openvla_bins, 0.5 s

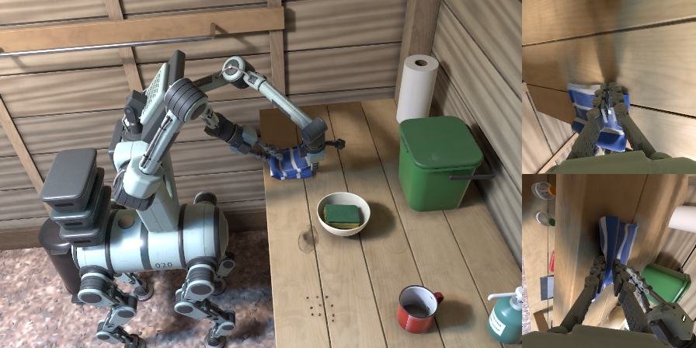R 48 -52 1633, 78 41 47, 62 -62 -48, 14. L 172 -30 1596, 10 38 92, 24 89 -39, 2. Camera 1935, -7 -74 -67

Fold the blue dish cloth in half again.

128 128 128 128 128 128 31 124 132 116 128 142 139 0
